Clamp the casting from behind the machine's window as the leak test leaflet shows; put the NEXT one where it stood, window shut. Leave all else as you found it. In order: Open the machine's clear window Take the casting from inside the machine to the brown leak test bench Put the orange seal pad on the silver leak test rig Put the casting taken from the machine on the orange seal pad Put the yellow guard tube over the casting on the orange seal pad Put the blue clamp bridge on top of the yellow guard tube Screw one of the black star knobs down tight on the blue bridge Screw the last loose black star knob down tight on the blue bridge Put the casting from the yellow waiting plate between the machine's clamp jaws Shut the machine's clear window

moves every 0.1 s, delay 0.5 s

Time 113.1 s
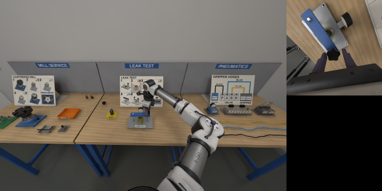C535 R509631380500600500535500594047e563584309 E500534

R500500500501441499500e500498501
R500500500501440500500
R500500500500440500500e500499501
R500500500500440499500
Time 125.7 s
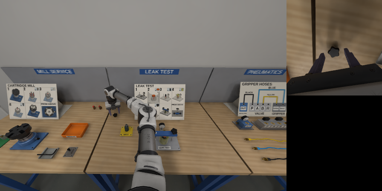C535 R439653397500600500593500536060e504592334 E500534

R500500500500500500460
R500500500500500500460
R500500500500500500460
R500499500500500500460
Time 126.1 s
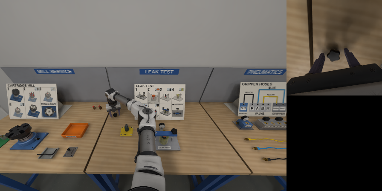C535 R439657397500600500593500536060e504595334 E500534

R500499500500500500460
hold
R500500500
hold
hold
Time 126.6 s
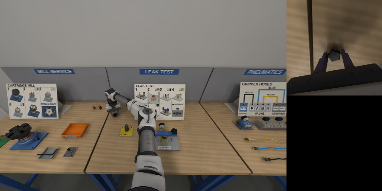C535 R439657397500600500593500536039e504595334 E500534

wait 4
R501500499
Re501496501
hold
R500499500
hold
R500497500
R501486498
R501473494
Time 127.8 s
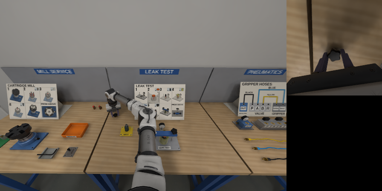C535 R440657397500600500593500536038e505594334 E500534

R503469479
R505472464e532488497
R508475455
R508476452
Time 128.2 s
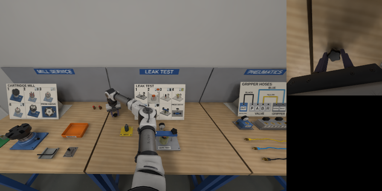C535 R440657396500600500593500536038e505593334 E500534

R511477452
R515479453e533491491
R525481458
R534484463
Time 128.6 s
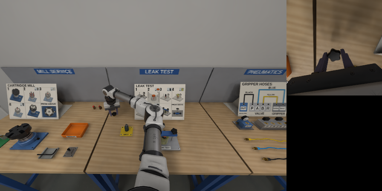C535 R441645387500600501593499536038e513589334 E500534

R542488470
R547491476e545500477
R550493480
R550493482e544498471
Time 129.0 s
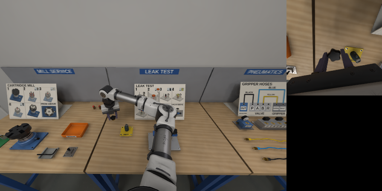C535 R446636368500600501593499536038e527586331 E500534

R550494482e541499469
R551494482e541501465
R551493482e539498462
R551493482e539484457
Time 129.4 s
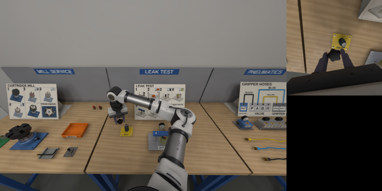C535 R464631356500600501593500536038e544585323 E500534

R550493482e537481454
R551494482e531490454
R550495482e528500453
R550497483e524506454
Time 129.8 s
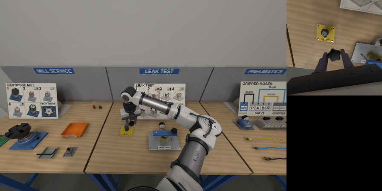C535 R484627349500600501593500536038e562584310 E500534

R545502485e520507457
R537509487e515508463
R522509492
hold
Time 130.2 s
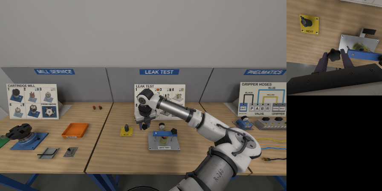C535 R505625341500600500593500536038e577579292 E500534

hold
hold
hold
R499501502
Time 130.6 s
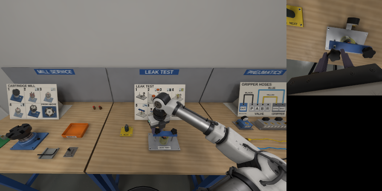C535 R522627335499600500593501536038e585583274 E500534

R498501503
R497502504
R497502504
R497502504
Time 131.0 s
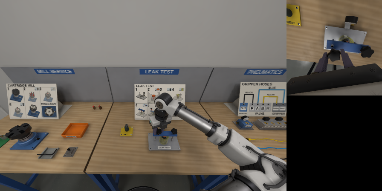C535 R523627335500600500593500536038e586583272 E500534

R497501504
R497501505
R497501504
R498503503
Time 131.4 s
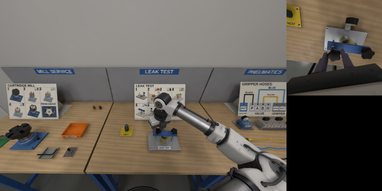C535 R522628336500600500593500536038e586583273 E500534

R499504501
R500505500
R500505500
R499506500
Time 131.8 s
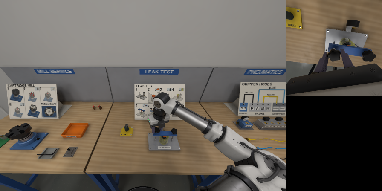C535 R521629338500600500593500536038e585584276 E500534

R500500500
hold
hold
hold
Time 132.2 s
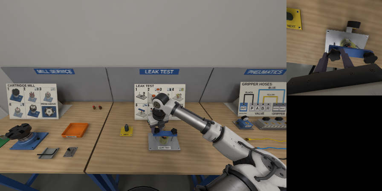C535 R520630339500600500593500536039e585585276 E500534

hold
hold
R499500499500524501500
R499500499499549501500e501495499
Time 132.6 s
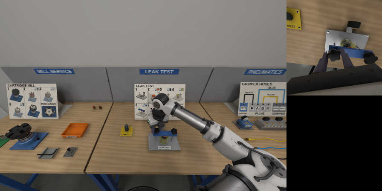C535 R520630339500600500593500536038e585585277 E500534

R499500500499562501500
R499500500499563501500
R499500500499562502500e500496499
R498500500499562502500
R498500501499562502500e500493499
R498500501499563502500
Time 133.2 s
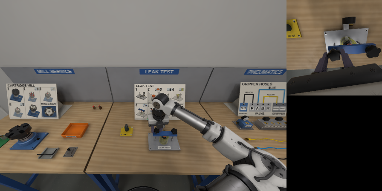C535 R520630339500600500600500505038e585584276 E500534

R499500502499563501500
R499500502499562501500e501495499
R499500502499562501500
R499500502499563501500e500492500
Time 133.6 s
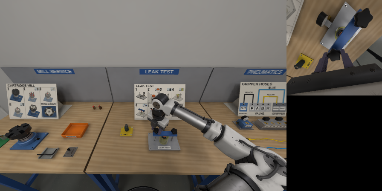C535 R520631339500600500567500426038e585582276 E500535

R499500502499563502500
R500500502499563502500e500491498
R500500502499562502500
R500500502499562502500
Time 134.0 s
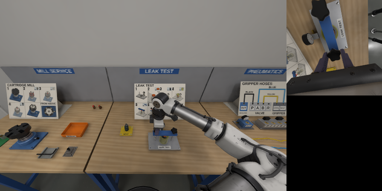C535 R520630339500600500485500401038e585579276 E500534

R500500502499563503500e500494498
R501500502500563503500
R501500502500563502500e500492497
R501499501500563502500
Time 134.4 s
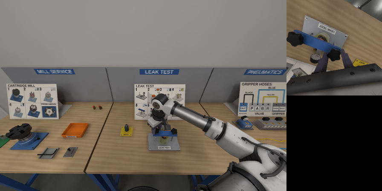C535 R521631339501600500414501449038e585576276 E500534

R501499501500563502500e500489495
R501498501501563502500
R501498500501563501500
R501497500500558500500e499486496
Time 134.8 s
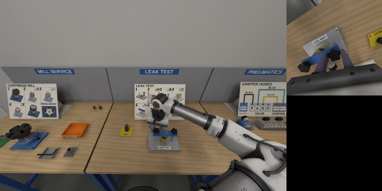C535 R521631339501600499406501534038e584572276 E500534

R501497500500538500500
hold
R501497500500503500500
hold
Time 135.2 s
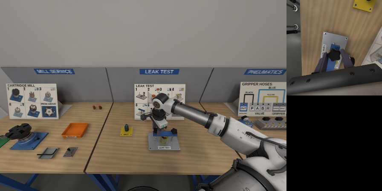C535 R521631338500600499467501594038e584568275 E500534

hold
R500500500
hold
hold
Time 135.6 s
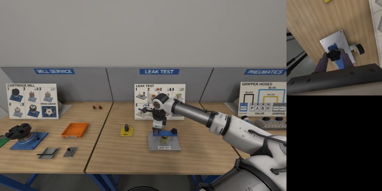C535 R521631338500600499522501598038e583564274 E500534

hold
R500500500500500500514
R500500500500500500509
hold
